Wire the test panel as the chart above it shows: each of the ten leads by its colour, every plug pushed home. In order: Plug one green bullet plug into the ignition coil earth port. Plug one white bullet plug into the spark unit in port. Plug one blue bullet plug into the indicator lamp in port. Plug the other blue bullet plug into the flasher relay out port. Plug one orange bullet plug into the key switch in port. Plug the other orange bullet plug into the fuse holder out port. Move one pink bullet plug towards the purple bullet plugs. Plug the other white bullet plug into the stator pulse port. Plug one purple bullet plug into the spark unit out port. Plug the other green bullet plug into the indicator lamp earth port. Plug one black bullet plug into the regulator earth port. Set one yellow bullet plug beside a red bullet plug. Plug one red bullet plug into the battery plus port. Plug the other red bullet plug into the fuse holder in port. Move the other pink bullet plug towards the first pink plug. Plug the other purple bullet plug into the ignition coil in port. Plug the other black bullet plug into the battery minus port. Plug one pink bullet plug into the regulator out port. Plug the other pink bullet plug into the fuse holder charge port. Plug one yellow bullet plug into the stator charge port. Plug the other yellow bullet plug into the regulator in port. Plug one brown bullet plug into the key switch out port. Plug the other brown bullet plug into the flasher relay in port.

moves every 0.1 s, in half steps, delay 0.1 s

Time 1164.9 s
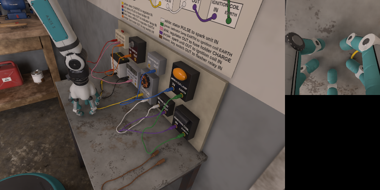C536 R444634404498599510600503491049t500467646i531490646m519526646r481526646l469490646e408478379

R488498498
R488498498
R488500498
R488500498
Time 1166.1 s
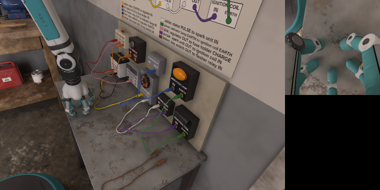C536 R436634403499600509600502491049t500467646i531490646m519526646r481526646l469490646e406476380

R491498497
R494498498
hold
hold
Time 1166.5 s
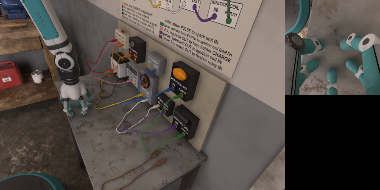C536 R435634403498600508600503491049t500467646i531490646m519526646r481526646l469490646e405476381

Rt500499500i501500500m501501500r499501500l499499500
R501492503498500499500t500497500i503499500m502503500r498503500l497499500
R506484506496500499500
R514480516493500502500
R522480521488498509500
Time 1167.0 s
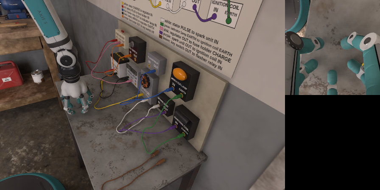C536 R436632404498600506600502491055t500465646i533489646m521529646r479529646l467489646e404475381

R527484525486498514500
R531488526486500516500
R531492526486500516500
R529494525488498517500
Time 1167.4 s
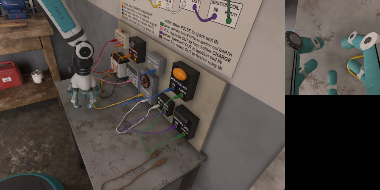C536 R442629410488599495599512491056t500465646i534489646m521529646r479529646l466489646e405478385

R529498525488498515500
R532502524490500511500
R529506521493500508500
R522510516495498507500
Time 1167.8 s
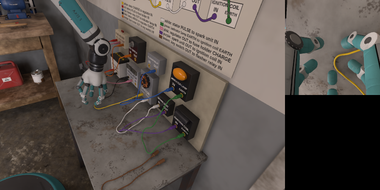C536 R448629415478597487597521490056t500465646i534489646m521529646r479529646l466489646e410487389

R512512509
R506512502
hold
hold
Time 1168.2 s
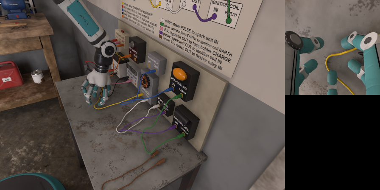C536 R451632417475596485597523490056t500465646i534489646m521529646r479529646l466489646e412492391

hold
R499500497
hold
R498502499
R498502499
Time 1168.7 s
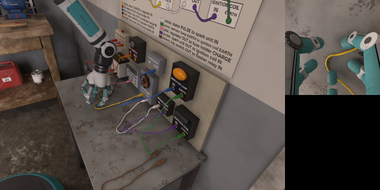C536 R451632417476596485597523490056t500464646i534489646m521529646r479529646l466489646e413492391

hold
R501500498
R501502498
R499504497
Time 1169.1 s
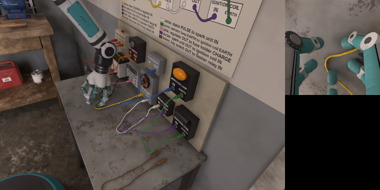C536 R451633417476596485597523490056t500465646i534489646m521529646r479529646l466489646e413493392

hold
R499498497m500500501
hold
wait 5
R494500498
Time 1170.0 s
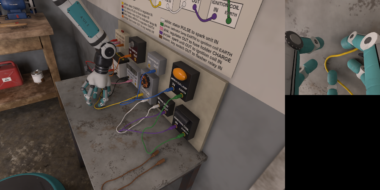C536 R451633417476596485597523490055t500465646i534489646m521529646r479529646l466489646e413493392

R492498497m500501500
R489498496m501501501
R489500496
R489500496
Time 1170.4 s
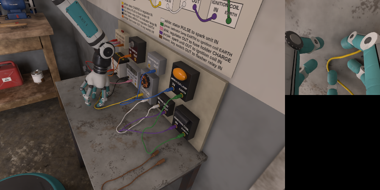C536 R449633417476596485597523491056t500465646i534489646m521529647r479529646l466489646e412492392

R487500495
R487500495
R489500496m501500500
R489500494
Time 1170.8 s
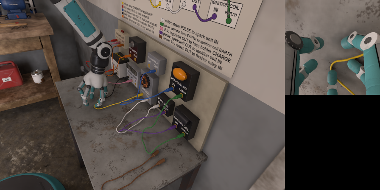C536 R447633416476596486597523490056t500465646i534489646m521529647r479529646l466489646e411491392

R488500491
R488498491
R488498491
R490498492
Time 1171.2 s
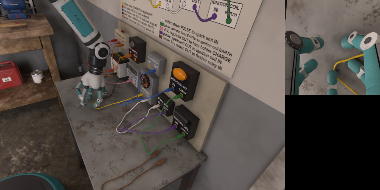C536 R445633415476596485597523490056t500465646i534489646m521529647r479529646l466489646e411490391

R490500492
R490500492
R488500491m500501500
R488500491
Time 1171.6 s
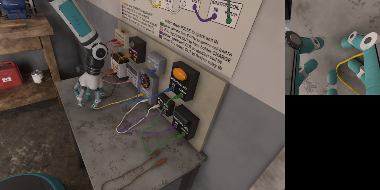C536 R443633414476596486597523491056t500465646i534489646m521529646r479529646l466489646e410489391

R488498491
R490498492
R492498493
R490498492
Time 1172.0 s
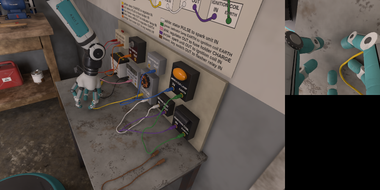C536 R440633412476596485597523490056t500465646i534489646m521530646r479529646l466489646e410487390

R489498494
R489498494m500499500
R490498492
R491498490
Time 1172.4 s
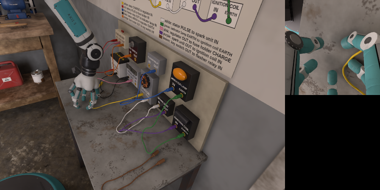C536 R438633411476596485597523490056t500465646i534489646m522529647r479529646l466489646e409486390

R491498490
R493500489
R494500487
R494498487
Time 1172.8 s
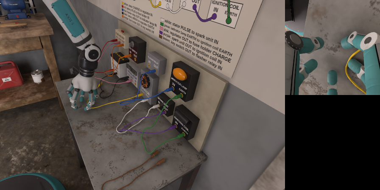C536 R437633409476596485597523490056t500465646i534489646m522529646r479529646l466489646e409485390

R494498487m499500500
R494500487
R494500487
R494498487
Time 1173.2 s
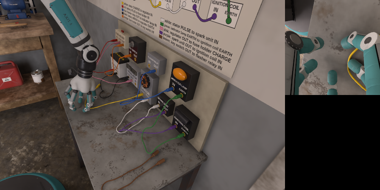C536 R436633407476596485597523490056t500465646i534489646m521529646r479529646l466489646e408484389

R494498487
R494500487
R494500487
R494498487
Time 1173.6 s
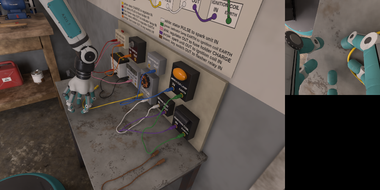C536 R435633404476596486597523491056t500465646i534489646m521530646r479529646l466489646e408484387

R494498487
R495500490
R496500492m499498500
R496500494
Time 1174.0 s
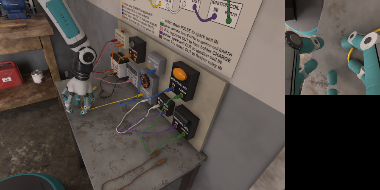C536 R434633402476596486597523491057t500465646i534489646m522530647r479529646l466489646e408483386

Rm499497500
hold
hold
R502496501
R507488505m498496499
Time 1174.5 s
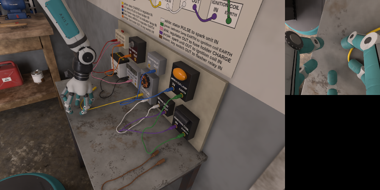C536 R434633402476596486597523491057t500465646i534489646m522530647r479529646l466489646e408482386

R507476509
R507468511m500499499
R505472517507506498500m501501500
R501482522517512495500t500501500i499500500m499499500r501499500l501500500
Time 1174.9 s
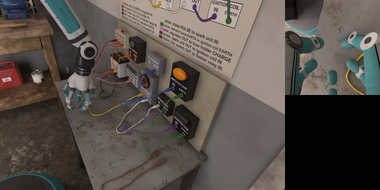C536 R435628405476596486597523490054t500465646i534489646m520527646r479529646l466489646e407480386

R498488523522514493500t500504500i496501500m497497500r503497500l504501500
R498490523524514494500t500506500i494502500m496496500r504495500l506502500
R499492525525516494500t500508500i492503500m495494500r505493500l508503500
R499494525525516494500t500509500i491503500r506492500l510503500
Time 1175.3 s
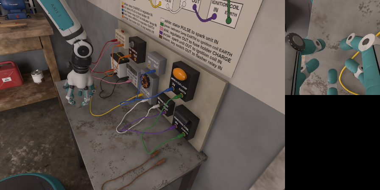C536 R435626411480598504596520483046t500469646i530490646m518525646r482526646l470490647e404476383

R497492526524516492500t500504500i496501500r503496500l505501500
R497492526524516492500t500504500i495501500m498496500r503496500l505501500
R497492526524516492500t500501500i498501499m499498499r501498499l503501499
R499494525524516492500t500505498i493502497m496494497r504494497l507503497
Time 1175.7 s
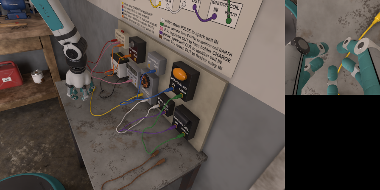C536 R435624418487596524595519475032t500476646i523492647m514520646r486520647l478492647e403473380

R499496525524516494500t500501500i498501500m499499500r501499500l501501500
R501500526524516494500t500501499i498501499m499499499r501498499l502501499
R502502529522518491500t500499502i502499502m502502502r499502502l498499502
R502506529522520491500t500499500i501500500m501501500r499500500l500500501
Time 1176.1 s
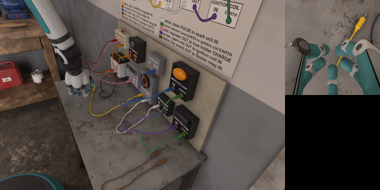C536 R436624424497591541592518466027t500478645i520494645m513517645r488517645l481494645e403473379

R504506529522522493500t500503499i496501498m498497499r502497498l504501498
R505506527522522493500t500501500i501500501m501501501r500501501l499500500
R505506527520520490500i501500501m500500501r499501501
R507506528520520490500t500499501
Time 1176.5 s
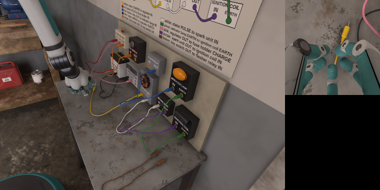C536 R437626431509584554587519455026t500479646i520494646m513517646r488517646l481494645e405476381

R506506525520520492500
R506504524517518493500
R505502517513512494500
R501502509508508495500
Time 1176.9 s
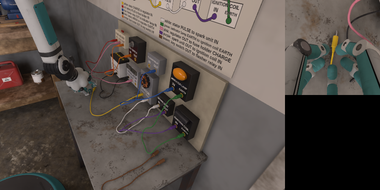C536 R439627437522575562582521446028t500478646i521494646m513518646r487518646l479494646e406480386

R499500504
hold
hold
hold
R502500501502496501500
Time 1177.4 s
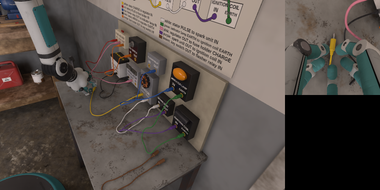C536 R439627438524573563581521445028t500478646i521494646m513518646r487518646l479494646e407481387

R503500503502490501500
R507500505500482500500
R508500507500476500500
R509500510500476500500
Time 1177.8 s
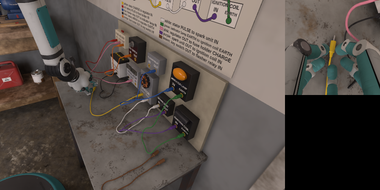C536 R440627439519573565585521451028t500478646i521494646m513518646r487518646l479494646e408482386

R509500512500476500500
R509500512500476500500
R508500507500480500500
R507498505500486500500
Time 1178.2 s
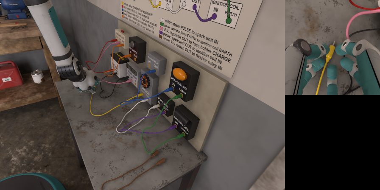C536 R441628442507573568592521467028t500478646i521494646m513518646r487518646l479494646e411485385

R503498503500490500500
hold
hold
R500498500
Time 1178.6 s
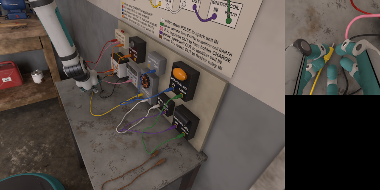C536 R442628443502573568594521475028t500478646i521494646m513518646r487518646l479494646e412486384

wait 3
R500500500t500501500i499500500m499499500r501499500l501500500
R501504503t500504498i494502497m496495497r504495497l506502497
R501508503t500501500i499500500m499500500r501500500l501500500
R499508502t500499501r500501501
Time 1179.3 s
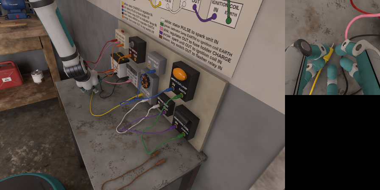C536 R443629444502573568594521475025t500480646i519494646m512516646r488516646l481494646e412486385

R498508499t500498501i503499502
R498508499m501501501
R500510500
R501508498
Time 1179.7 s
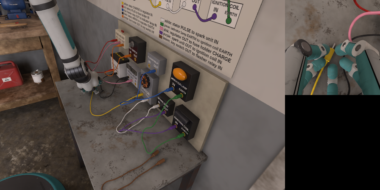C536 R443631444502573568594521475026t500479647i520494646m512517646r488517647l481494646e413488386

R501506498
R499506497
R498506499
R498506499
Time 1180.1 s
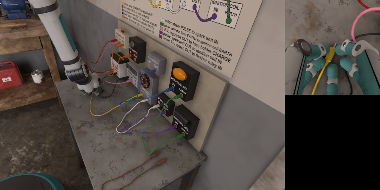C536 R443633444502573568594521475026t500479647i520494647m512517647r488517647l481494646e414490386

R499506497
R498506499r498501501l498500501
R500506500
R498506499r496502502l496500502
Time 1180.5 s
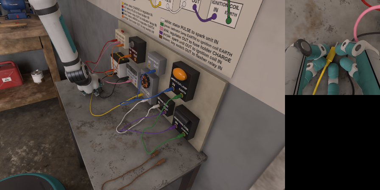C536 R443634444502573568594521475025t500479647i520494647m512517647r491516645l483493645e415491386

R498506499r495502502l495501502
Rr494503503l493501503
Rr493503503
R497506501r492504503l492502503
Rr491504503l491502504
Rt500502500i498501500m499498500r495501503l495502503
R498508499t500505500i495502500m497496500r499498502l500502502
R498510499m497496500l501502502
R497510501502498501500t500505500i495502500m497496500r500497501l501503501
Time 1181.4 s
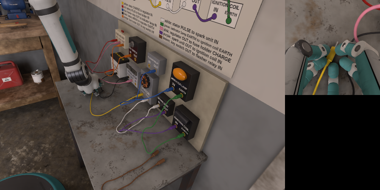C536 R443634444502573568594521475021t500481647i518494647m511516647r492514645l485493645e415491386

Rt500505500i495501500m497496500r499497502l501503502
Rt500503500i497501500r498499502l499502502
Rt500504498i494502497m496495497r499496499l502504499
Rt500508496i489503494m493490494r502492496l507505496
